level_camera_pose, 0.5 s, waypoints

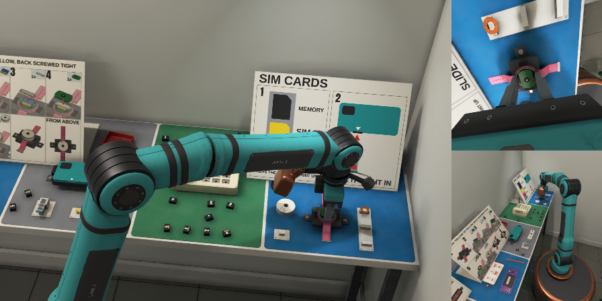R 295 1274 1112, 0 100 0, -10 0 -99, 34. Camera 1312, 1 69 72, 100 -2 0
R574818528500600500490500401034

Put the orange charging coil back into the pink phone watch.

R575815528500600500490500401034
